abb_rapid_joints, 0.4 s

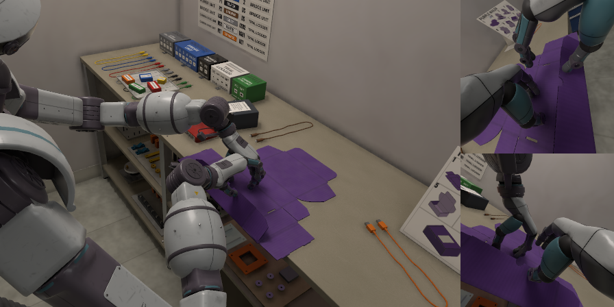R joints 52 33 -54 125 -16 -76 63, 687 -48 934, 54 1 -84, 84 0 54, 66, tips 22 17 153, 30 103 154, 6 103 155. L joints 71 32 -54 95 63 -66 -11, 740 26 872, 0 0 -100, -52 85 0, 50, tips 21 -23 152, 30 -94 154, 6 -93 154. Torso joints 480. Base. Camera 68 -759 1697, 51 65 -57, 81 -58 6
T_ROB_R: MoveAbsJ [52.0,33.4,-53.5,124.8,-16.1,-76.2,62.9], vmax, fine, tool0;
T_ROB_R: g_MoveTo 65.8;
T_ROB_R: Set_thumb [22.4,17.0,152.8];
T_ROB_R: Set_index [29.8,103.3,154.3];
T_ROB_R: Set_middle [5.9,103.3,154.7];
T_ROB_L: MoveAbsJ [71.3,32.1,-54.0,95.4,63.0,-65.5,-10.9], vmax, fine, tool0;
T_ROB_L: g_MoveTo 50.3;
T_ROB_L: Set_thumb [21.1,-22.8,152.4];
T_ROB_L: Set_index [30.3,-93.7,154.0];
T_ROB_L: Set_middle [6.0,-93.3,154.0];
Set_torso [480.2];
Set_base [0.0,0.0,0.0];

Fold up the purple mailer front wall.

T_ROB_R: MoveAbsJ [47.2,41.3,-51.4,133.9,-15.5,-76.0,66.3], vmax, fine, tool0;
T_ROB_R: g_MoveTo 64.7;
T_ROB_R: Set_thumb [22.0,17.5,153.8];
T_ROB_R: Set_index [29.7,102.5,154.7];
T_ROB_R: Set_middle [6.0,103.3,154.8];
T_ROB_L: MoveAbsJ [71.3,32.0,-54.3,95.1,62.6,-65.8,-10.8], vmax, fine, tool0;
T_ROB_L: g_MoveTo 37.5;
T_ROB_L: Set_thumb [22.2,-31.9,152.5];
T_ROB_L: Set_index [29.3,-88.7,154.0];
T_ROB_L: Set_middle [6.0,-90.3,154.0];
Set_base [-0.1,0.0,0.0];
